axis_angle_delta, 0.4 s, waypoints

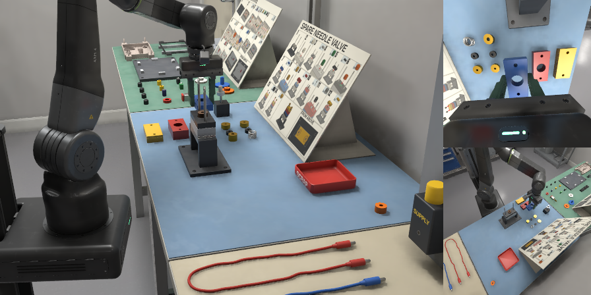R 365 290 92, 0 0 -100, -98 -20 0, 44. Base. Camera 363 -1150 598, 3 91 -41, 100 -4 -1

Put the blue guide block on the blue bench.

position: 0.1 0.2 -5.4; rotation: 0.20 0.37 0.91 0.2; gripper: 3.8
base: 0.0 0.0 0.0
